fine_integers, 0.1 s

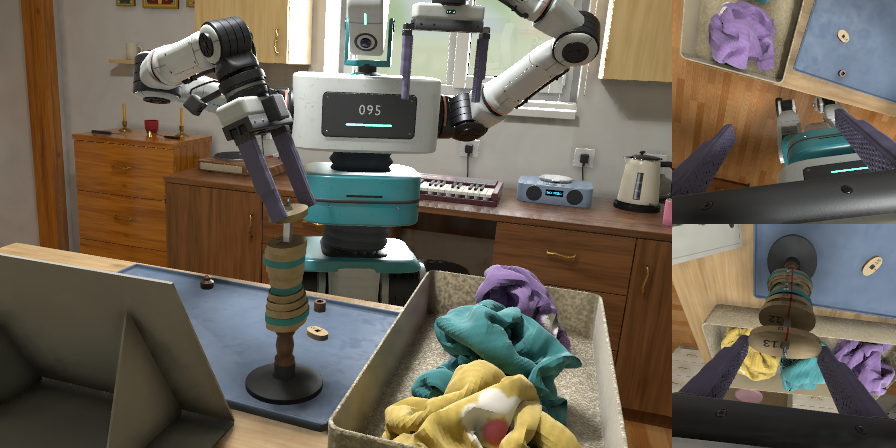R 599 -166 300, 19 40 -90, -90 43 0, 89. L 280 120 455, 0 0 -100, 0 -100 0, 128. Base. Camera 1514 -179 514, -96 8 -25, 7 100 4
59940,-16649,29999,-14554,23180,3372,8870,28023,12010,45459,31405,1,-10,12800,0,0,0

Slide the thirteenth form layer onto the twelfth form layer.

59943,-16752,28763,-14551,23176,3347,7979,28050,12000,45452,31406,2,-14,12800,-12,1,0
